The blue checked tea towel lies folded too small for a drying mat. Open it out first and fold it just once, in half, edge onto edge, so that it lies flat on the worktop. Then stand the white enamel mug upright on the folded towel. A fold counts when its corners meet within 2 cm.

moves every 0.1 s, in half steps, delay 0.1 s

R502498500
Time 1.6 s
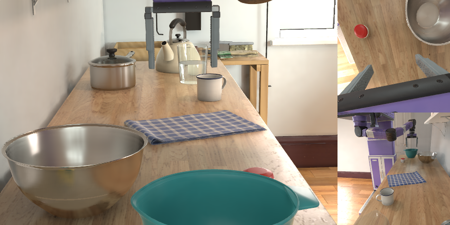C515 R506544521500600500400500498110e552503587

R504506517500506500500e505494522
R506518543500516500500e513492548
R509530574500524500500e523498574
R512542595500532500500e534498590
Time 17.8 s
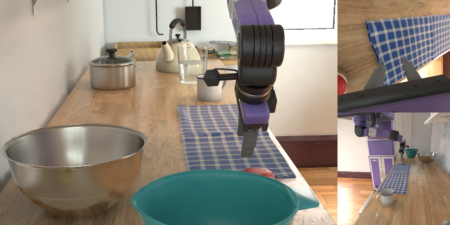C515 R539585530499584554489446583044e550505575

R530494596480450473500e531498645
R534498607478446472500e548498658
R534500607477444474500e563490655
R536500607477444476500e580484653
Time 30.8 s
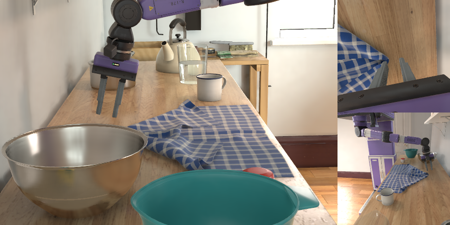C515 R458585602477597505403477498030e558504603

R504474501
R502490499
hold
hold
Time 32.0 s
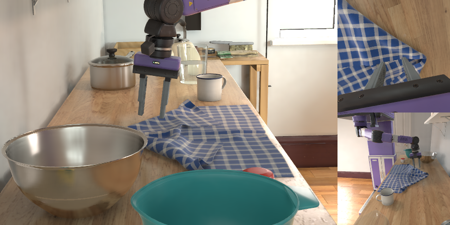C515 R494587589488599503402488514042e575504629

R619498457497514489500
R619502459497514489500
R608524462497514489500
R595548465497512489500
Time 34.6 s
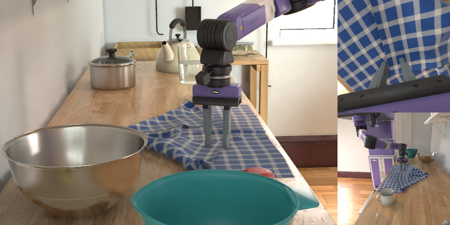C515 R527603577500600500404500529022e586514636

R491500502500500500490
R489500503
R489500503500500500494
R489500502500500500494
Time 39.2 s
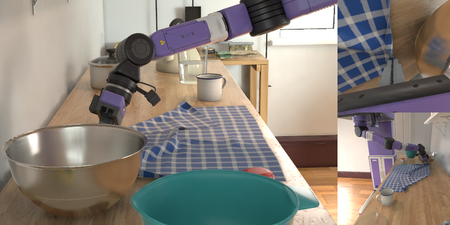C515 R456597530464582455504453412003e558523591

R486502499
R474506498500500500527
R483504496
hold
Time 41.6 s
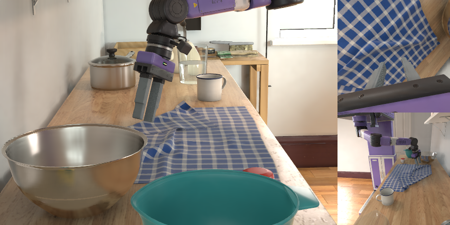C515 R485584574477593473450465421042e576511628

R580498604509536480500
R580498604509536481500
R578498603509536481500
R578500603509536480500
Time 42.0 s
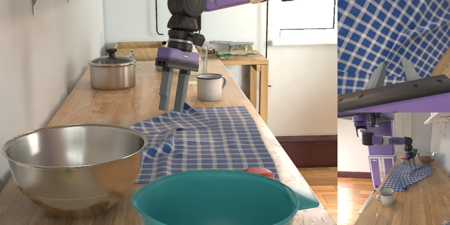C515 R504584599486598485424479438042e591505642

R580502602511538480500
R579508599512538482500e552490531
R571536589512534486500
R560564576509528488500
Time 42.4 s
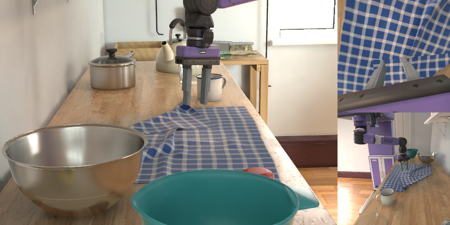C515 R520588620495600495408494460042e603504649

R542566555508520492500
R528550536507514496500
R517526516
R507506506502502499500
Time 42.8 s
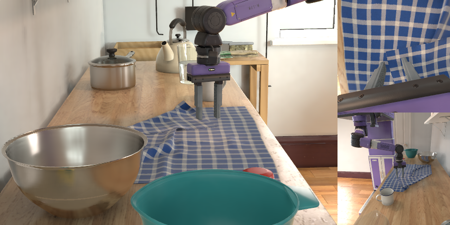C515 R527600629499600500404499471042e607508650

hold
R500496498500500500500
hold
R503506495
R506514493
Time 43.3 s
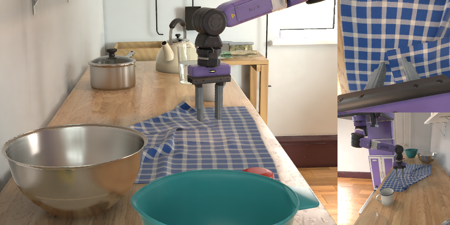C515 R527600629500600500404500471042e606508650

R506514493
R503506495
R501502496
hold
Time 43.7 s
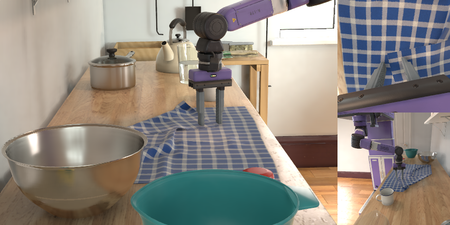C515 R527603628500600500404500471042e606510650

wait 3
R502500499
hold
R502502499500500500490
R497502497
R493500496500500498483
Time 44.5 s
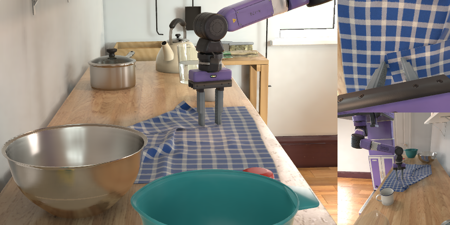C515 R527603627499600500404499471031e606510650

R491500496
R491500496500500500490
R491500496500500500490
R489500495500500500494
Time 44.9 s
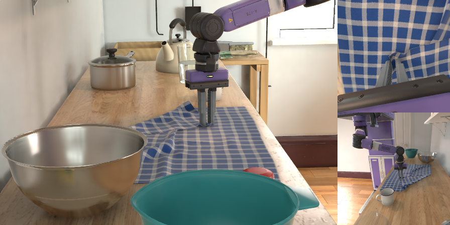C515 R525603627500600500404500471011e604510648

R489500493500500500494
R491500494
R495500497
R499500498
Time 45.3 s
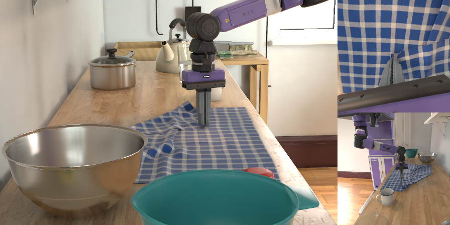C515 R523603626500600500404500471003e601510647

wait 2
R493476504
R485450511500502502500
R475432517503510505500
R473430520504518507500
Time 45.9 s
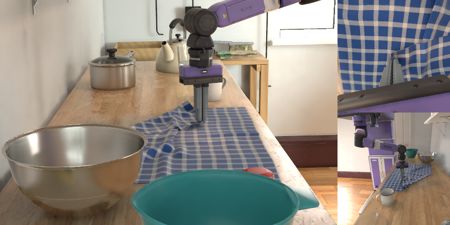C515 R521598627499600500404499471003e601507648

R468438521503524511500
R470448522504530515500
R470458522506532516500
R470464522504532515500
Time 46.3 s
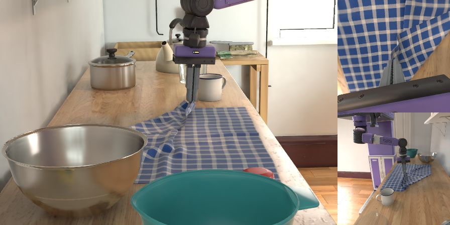C515 R514585632492600504401492488002e601501649

R470466524502532517500
R470468524502532519500
R465470525502532519500
R463472524502532519500
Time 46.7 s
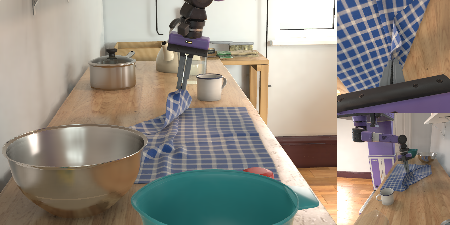C515 R507578637481598509403480512002e602498650

R463476524502532519500
R465478526500530518500
R462482528499530520500
R460484527497530522500
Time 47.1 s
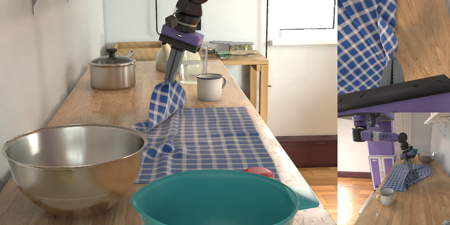C515 R497573644470594516414466537002e601499649

R460486527497530522500
R462488528497530522500
R460492527497530522500
R460494527495528521500
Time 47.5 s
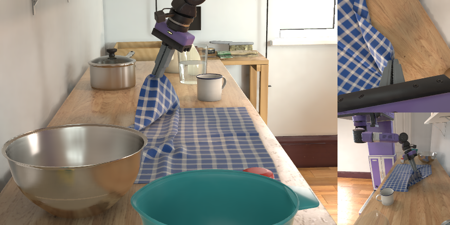C515 R488571650460589521431455556002e600502648

R460496527494528523500
R462500528494528525500
R462502528492526525500
R462504528490526524500
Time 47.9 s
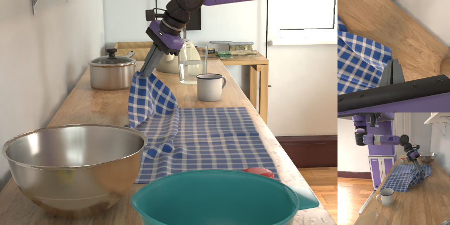C515 R479572657450583526453448571002e598507646

R463508526492526525500
R463510524492526525500
R465512525490524526500
R468514523490524526500
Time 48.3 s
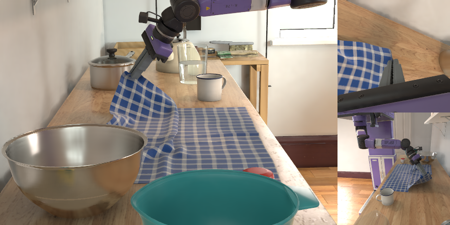C515 R471574663442575531477448582002e595515643

R468518521488524526500
R468520521488522526500
R468526523487522528500
R468536523487522528500
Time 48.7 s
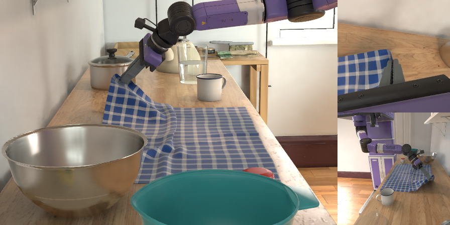C515 R464578667435568534498454589003e593521639

R463554526490518522500
R461566526492512517500
R471564520496506509500
R485546513
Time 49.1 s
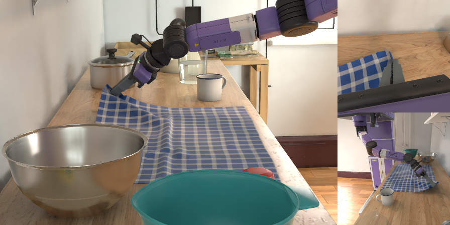C515 R456590673430560537517463591003e585529628

R495524505
hold
hold
hold
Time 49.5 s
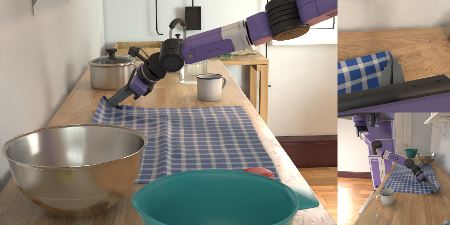C515 R454597675429559538518463591003e578529621

R502496500501500502531
hold
R502496499500500500500
hold
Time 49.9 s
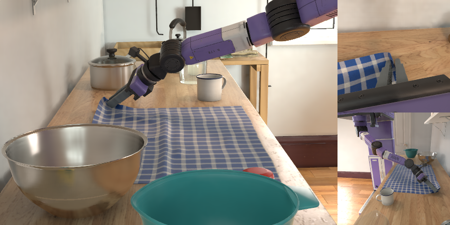C515 R453597675428558538519463591032e579530621

R503494497
R514480491
R528462486
R535456484
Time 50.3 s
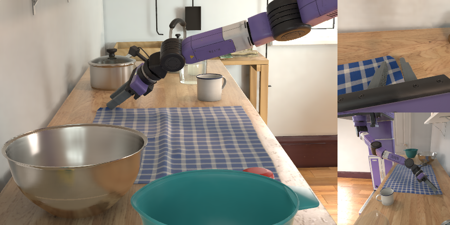C515 R455595674429559538518463591034e585531627

R531460483
R519476490
R507490496
hold
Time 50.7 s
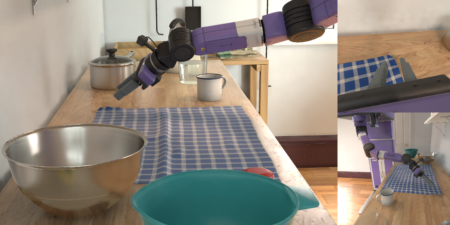C515 R460589671429559538518463591034e592532632

hold
R526478502496500493510
R556464505494500484500
R590468509490500475500
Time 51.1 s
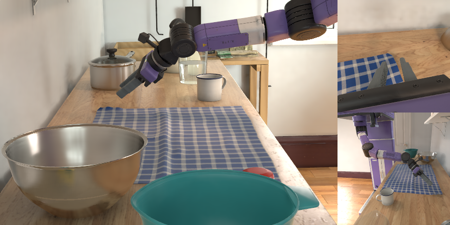C515 R466585672432563537517464592043e596530637

R614486507483500467500
R627496510482500465500
R631502511480500464500
R633502511480498464500
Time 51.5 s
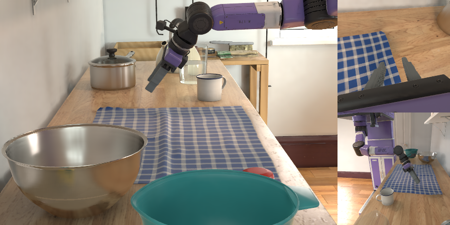C515 R491584674450582528509473596044e611524647

R632502509480498462500
R632500509480498464500
R633500510480498464500
R636500508478498464500
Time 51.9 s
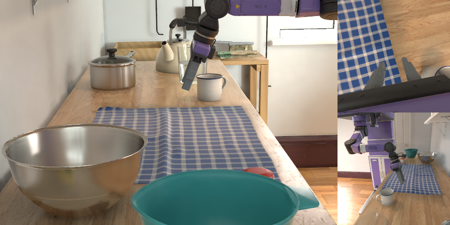C515 R516585676469594517503483599044e620520652

R630506507478498464500
R616532507479498466500
R599560507482498473500
R571566503486498480500
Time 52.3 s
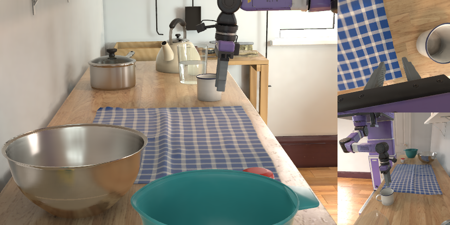C515 R541590678492600502499498600044e629517655

R545552503493500488500
R519528498498500493500
hold
R502496499
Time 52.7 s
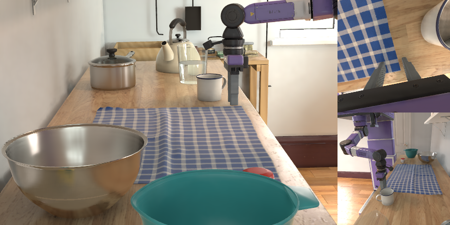C515 R549600678500600497498503600044e630521654

hold
R500498498
R496506499
R494514501
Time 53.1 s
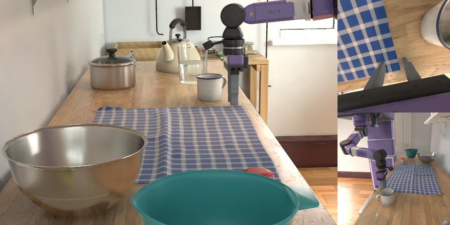C515 R549600678500600497499503600044e630521654

R494514501
R496508499
hold
R500500498
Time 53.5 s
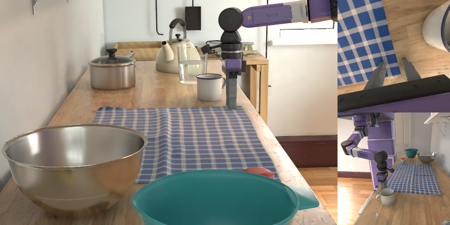C515 R548603678500600497499503600043e628522653

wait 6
R501500496500500500489
R500500490
R501500486498500500478
R502500484
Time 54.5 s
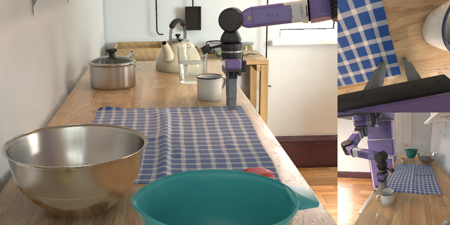C515 R548603677500600497499503600027e628522653

R501500486500500500490
R502500484
R501502486500500500494
R502502484500500500494
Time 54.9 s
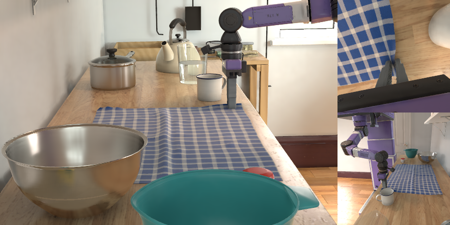C515 R548603674500600497499503600003e629522653

R503502488
hold
hold
R503476488
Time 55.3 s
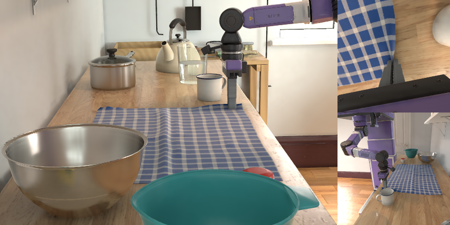C515 R548603673500600497499503600003e629522653

R503448478
R501422469
R502410457
R503408445
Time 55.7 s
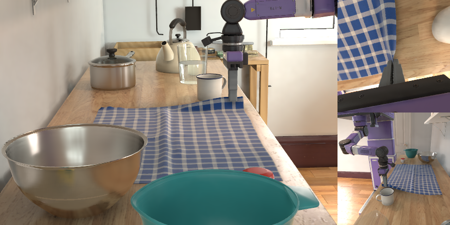C515 R548591668500600497499503600003e632516655

R502414439
R502418433e502476507
R502424424
R503430418
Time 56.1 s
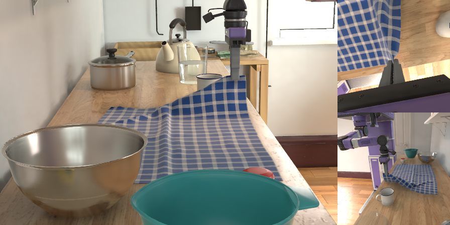C515 R548575656500600497499503600003e633511657

R502436414
R503442410e484448506
R502448406e482444506
R503456402e471468499
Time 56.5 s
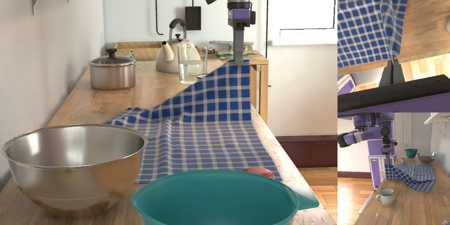C515 R549560636500600498499502600003e630501658

R502462400
R502468398
R503474396
R504482396
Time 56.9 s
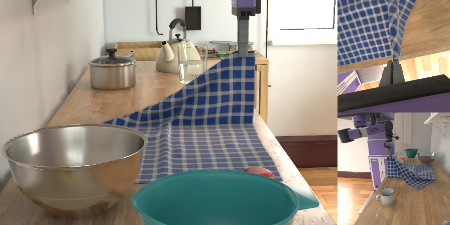C515 R549553614500600497499503600003e621497657

R503486396
R503494394e435502478
R503500394e430506473
R504508396500500500500e427502468
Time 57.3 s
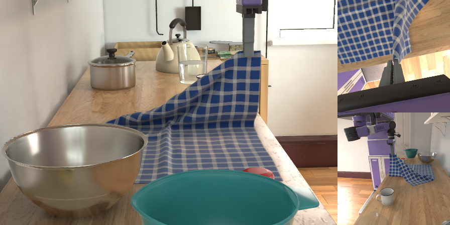C515 R549551591500600497499503600003e607496652

R504512398504500501500e418502458
R504518400512500501500
R505526404518500500500e392476427
R504532408522500501500e390490412
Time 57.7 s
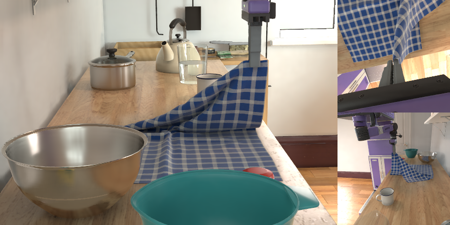C515 R550554572500600502499498600003e592496644

R503538410522498501500e395540397
R503544412525498500500e402552386
R504550417525500500500e414532380
R505556421524500502500e428522382
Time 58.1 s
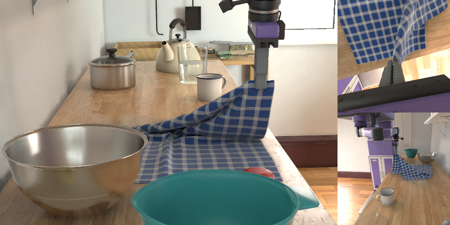C515 R550565550500598522498478598003e564501616

R505562427524500502500e440522381
R504568433524500502500e451518379
R503574437524500502500e461512381
R503580445522500501500e469504379
